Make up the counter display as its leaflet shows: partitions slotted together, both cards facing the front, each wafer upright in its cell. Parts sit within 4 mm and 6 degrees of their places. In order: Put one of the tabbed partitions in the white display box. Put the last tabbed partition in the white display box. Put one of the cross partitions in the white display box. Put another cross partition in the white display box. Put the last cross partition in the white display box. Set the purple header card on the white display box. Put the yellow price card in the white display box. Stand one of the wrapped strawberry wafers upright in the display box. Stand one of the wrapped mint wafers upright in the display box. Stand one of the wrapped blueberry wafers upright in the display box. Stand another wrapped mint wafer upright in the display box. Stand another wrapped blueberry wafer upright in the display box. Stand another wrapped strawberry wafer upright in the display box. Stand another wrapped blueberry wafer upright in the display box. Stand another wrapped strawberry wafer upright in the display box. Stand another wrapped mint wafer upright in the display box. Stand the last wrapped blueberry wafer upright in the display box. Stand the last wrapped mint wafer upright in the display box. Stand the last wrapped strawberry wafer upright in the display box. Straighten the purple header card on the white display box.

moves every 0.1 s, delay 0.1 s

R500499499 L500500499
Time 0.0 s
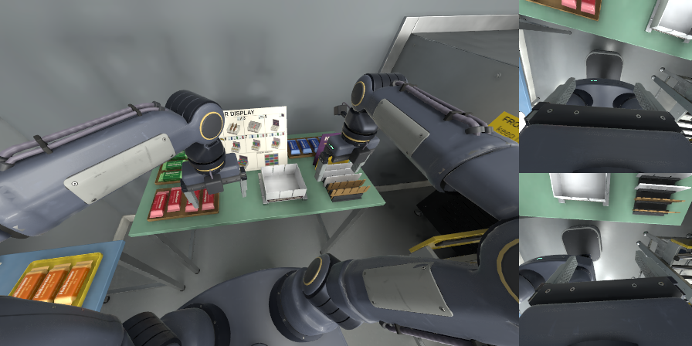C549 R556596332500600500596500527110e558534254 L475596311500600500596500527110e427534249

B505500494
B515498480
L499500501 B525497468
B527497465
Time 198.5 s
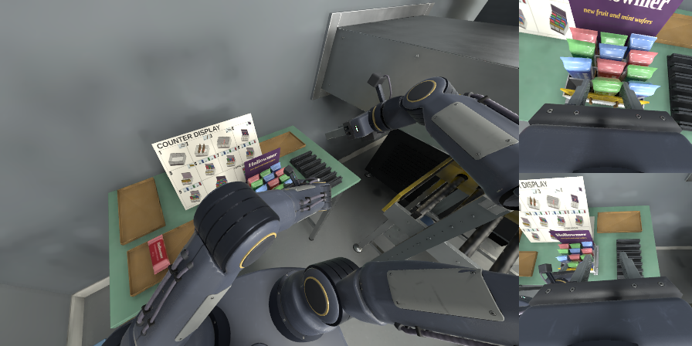C549 R558582364460571558582499557052e575540252 L517644352460570559582498557057e492557276

L500485499
L500478499
L499476499
L499476499
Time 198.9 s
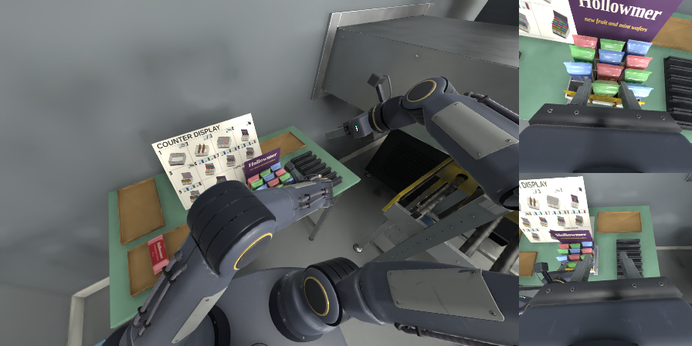C549 R558582364460571558582499557052e575539252 L518640352461571559582498557052e490555275

L499478499
L495483497499500500504
L487491494497500498500
L475497490494500496500
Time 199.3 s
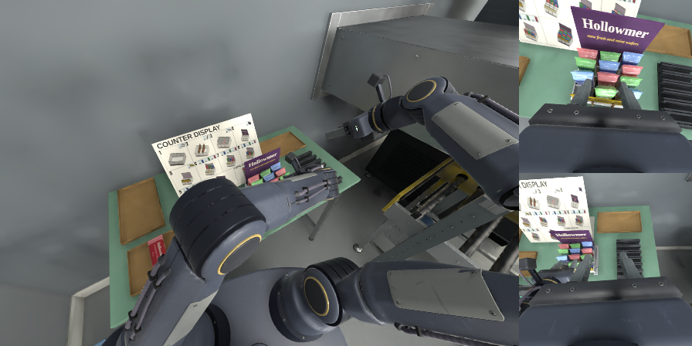C549 R558582364460571558582499557052e575539252 L517629352461571559582499557052e486551273

L462500485491500494500
L453503480488500493500
L447504477486500492500
L446505477484500491500
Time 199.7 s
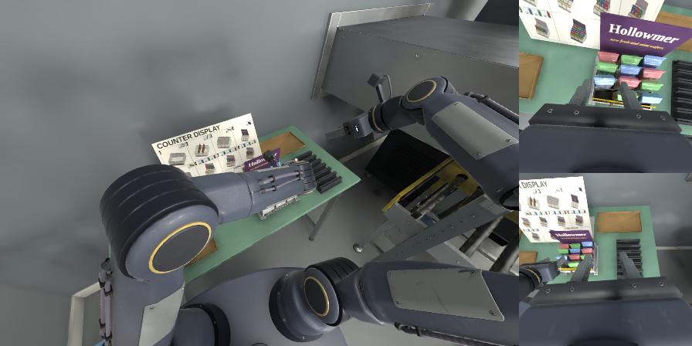C549 R558582364460571558582499557052e575540252 L502629346467581549582499557056e470543271

L445506476483501490500
L445507475483501489500
L445508475482500489500
L447509476481500489500
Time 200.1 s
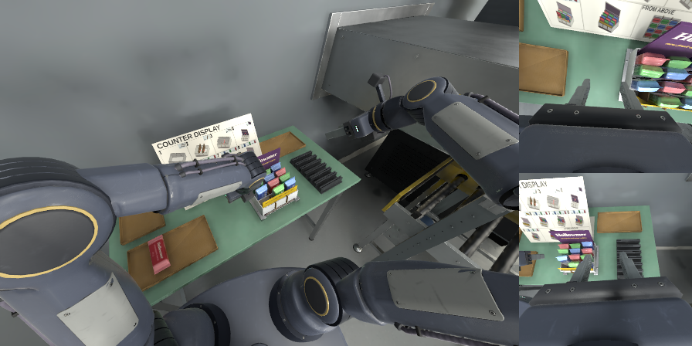C549 R558582364460571558582499557052e575539252 L478632336481594527583501556056e446537268

L448510476481500488500
L448512475480500487500
L447515475478501486500
L449516478478501486500
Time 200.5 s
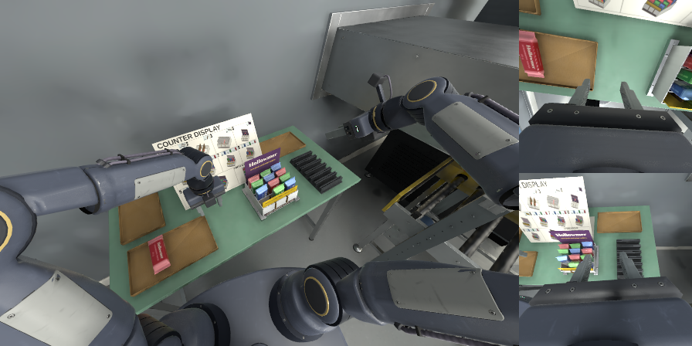C549 R558582364460571558582499557052e575539252 L455637325499600498583502555056e427538265

L449518479479500487500
L448519479480500487500
L449518479481501487500e471524523
R500499498 L449517480482500488500
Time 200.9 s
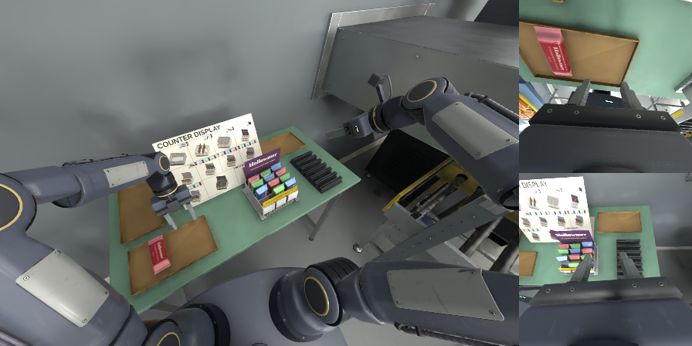C549 R558582364460571558582499557052e575539252 L435644317517594471584502554056e416545272

L451515481484500489500
L459512483486500491500
L470509488490500494500
L480506492494501496500
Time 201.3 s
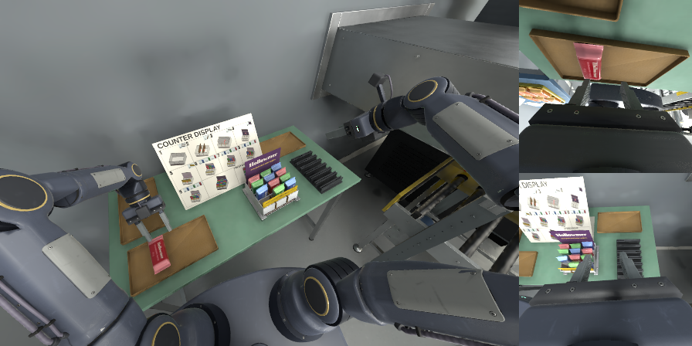C549 R559582364460571558582499557052e576540251 L412651308535577446584500554056e404556281

L488503495496501498500
L493501497
L498500498499500500500
L500500499
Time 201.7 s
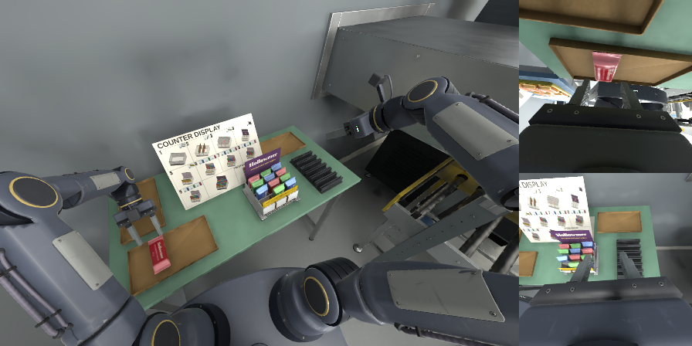C549 R559582364460571558582499557052e576540251 L405653306538571441584500554056e401561284

hold
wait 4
L501499499
hold
hold
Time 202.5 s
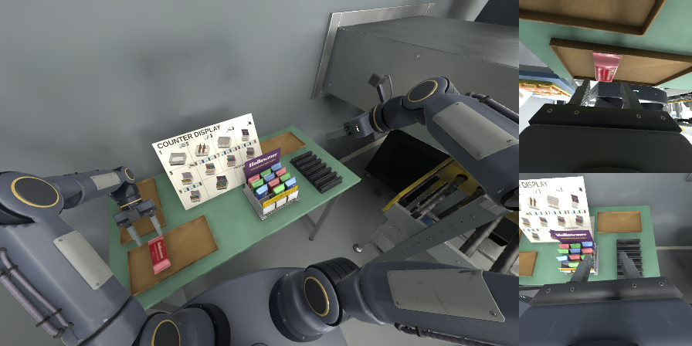C549 R559582364460571558582499557052e576540251 L405653306538571440584500554056e401561284

hold
L500508499
L500517499
L499521499
L499521499
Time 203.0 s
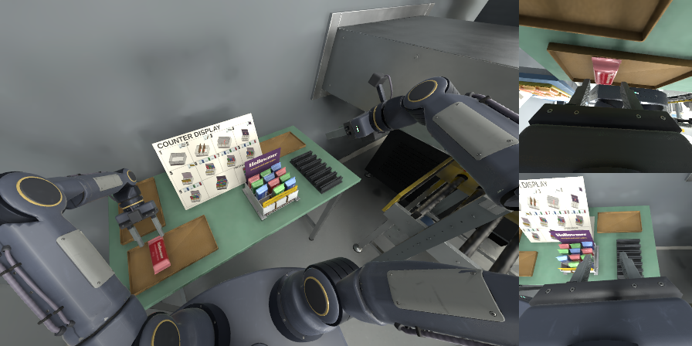C549 R559582364460571558582499557052e575540252 L405656306538571440584500554056e400563286

L499518499501500500500
L499514499501500500486
L499507499
L500502499
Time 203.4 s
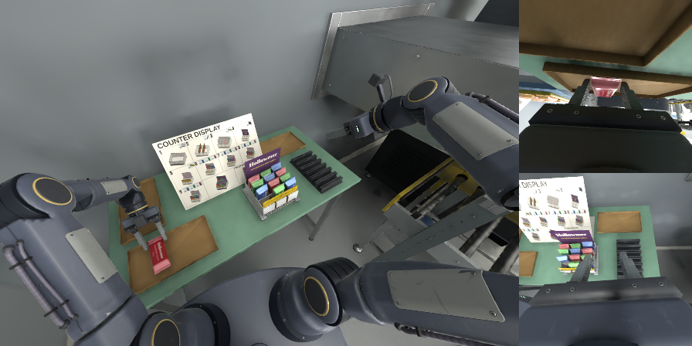C549 R559582364460571558582499557052e576540251 L405665306538571441584500554056e399567289

hold
hold
hold
L500497499
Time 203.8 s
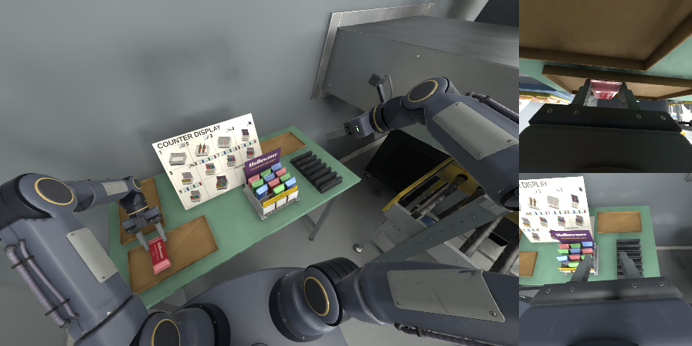C549 R559582364460571558582499557052e575540251 L405666306538571441584500554049e399567289

L500484499
L502472499500500500490
L509474501501500501500
L517482504503500502500
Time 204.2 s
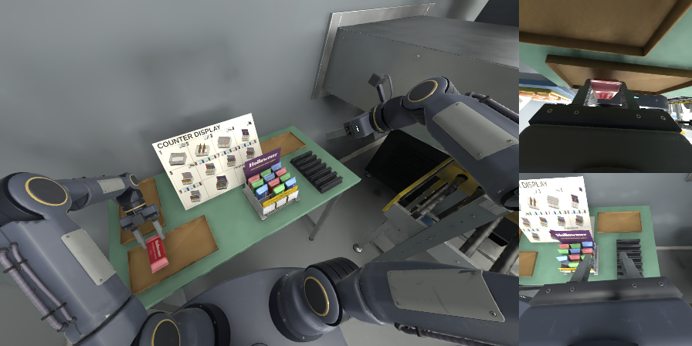C549 R559582364460571558582499557052e576540251 L405661306538571441584500554049e400564286

L530483508506501505500
L542479512509501507500
L549476514511501508500
L550476514512501508500
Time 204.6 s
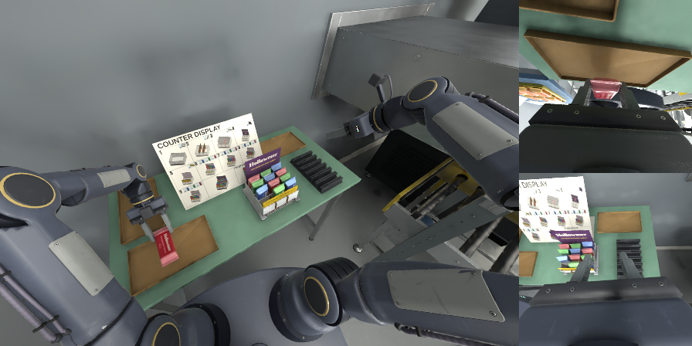C549 R559582364460571558582499557052e576540251 L415652309533577446585501553049e407554281

L551476515513501508500
L552476515514501509500
L551477515514501509500
L551476516516501510500
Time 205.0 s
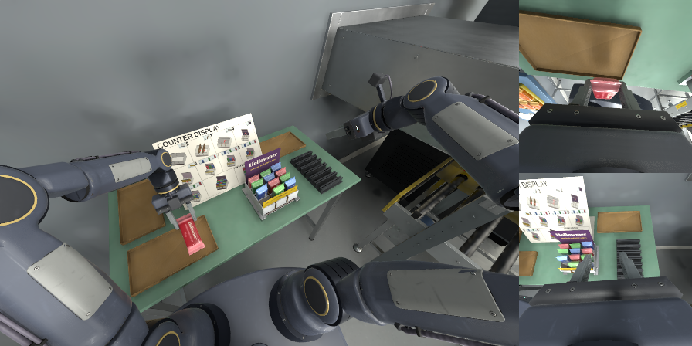C549 R559582364460571558582499557052e575540251 L440641317519591463585503552049e418544274

L550476516517501511500
L549476516518501511500
L550475517521501512500
L549475518524500513500
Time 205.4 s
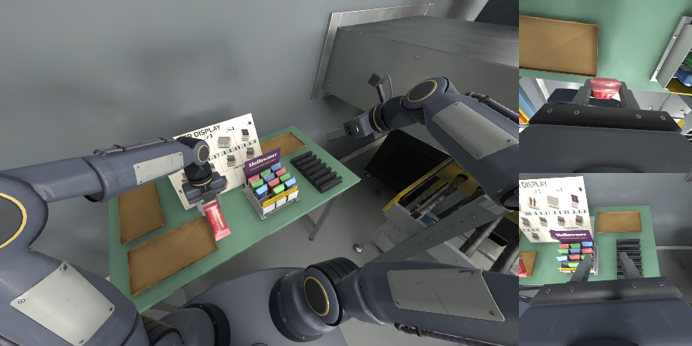C549 R559582364460571558582499557052e575540252 L463631324502599488586504551049e429539268

L549475519527500514500
L549474519529500514500
L549473519530499513500
L547474519529499511500
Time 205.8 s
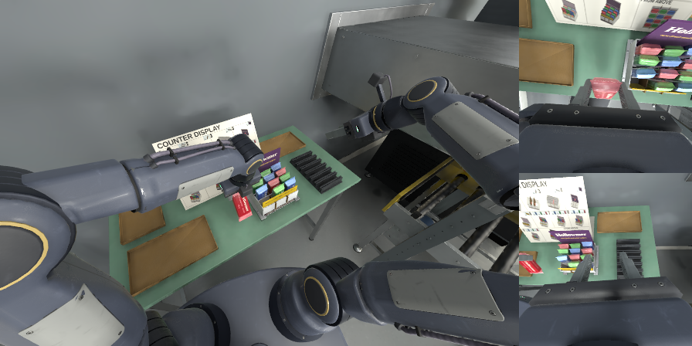C549 R559582364460571558582499557052e575539252 L485619333481594528585502552049e445536264

L542477516525500509500
L532482511518500507500
L520488507512499504500
L511493504507500502500
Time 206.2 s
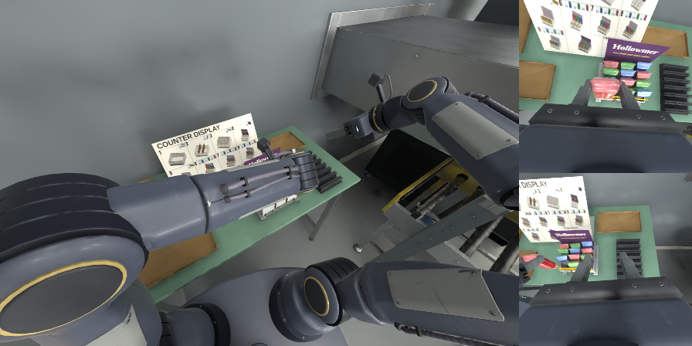C549 R558582364460571558582499557052e575539252 L503610340469575559585495552049e463537262

L504497502
hold
hold
hold
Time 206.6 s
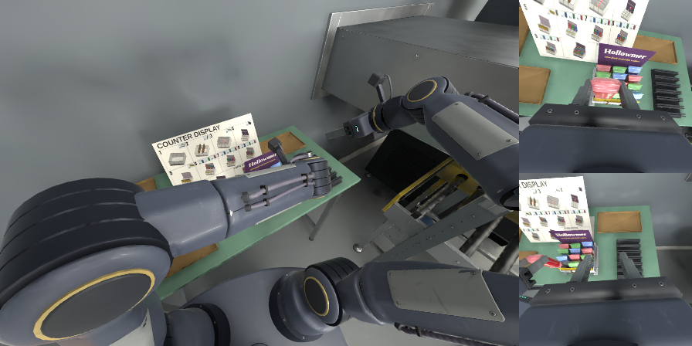C549 R558582364460571558582499557052e575540252 L506608342468571563585493551049e466538261

hold
hold
hold
L498499499
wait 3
L497509500500499501500
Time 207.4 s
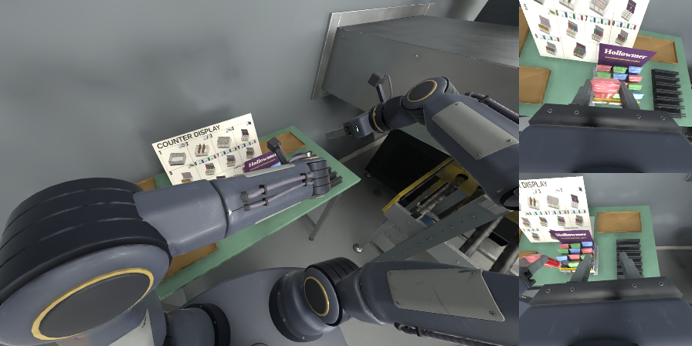C549 R558582364460571558582499557052e575540252 L506608342468571563585493552049e466538261

L496519501
L496525502e506504510
L497526503
L497526503
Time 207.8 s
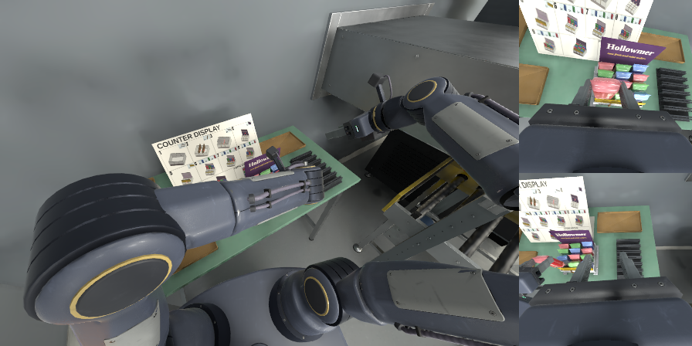C549 R558583364460571558582499557052e575540252 L505617343466570563585494552049e468539264

L497525502
L498522500
L500519499
L500519499
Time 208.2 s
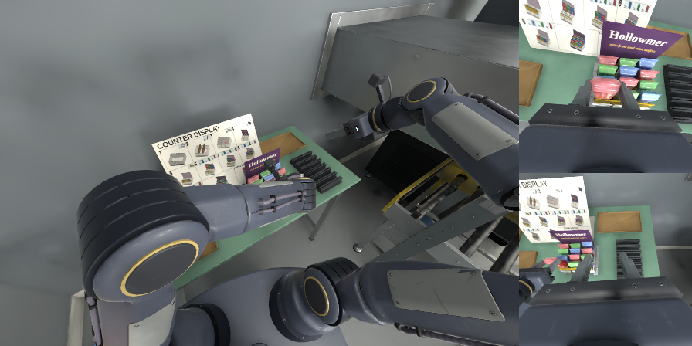C549 R558583364460571558582499557052e575540252 L504628344466570563585494552049e472542267

L500519499
L500519499500499501500
L500518499499497501500
L500517500498497502500
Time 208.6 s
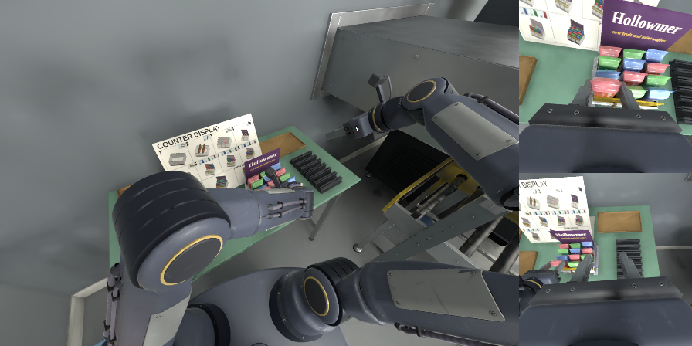C549 R558583364460571558582499557052e575540252 L505636344466570563585494553049e477545270

L500516500498497502500
L500513499499497502500
L500508499
L499504499
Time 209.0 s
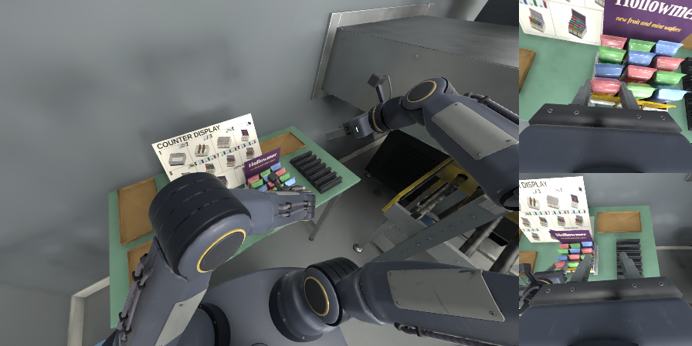C549 R558583364460571558582499557052e575540251 L505643344461571559582498557049e482549273

L499501499500500500500
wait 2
R499499499 L499500498500500500510
L499500498500500500503
hold
L499499499
L499493499
